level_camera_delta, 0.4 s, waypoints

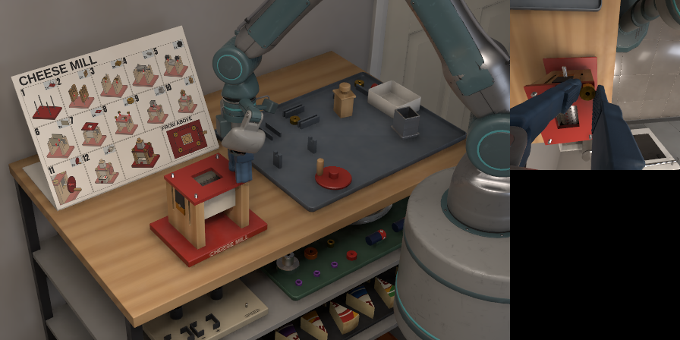R -16 1010 1366, 4 99 -10, 32 -11 -94, 24. Base. Camera 1165, 0 59 81, 100 -1 0

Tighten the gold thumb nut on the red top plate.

R492500500501554500476 B500500500
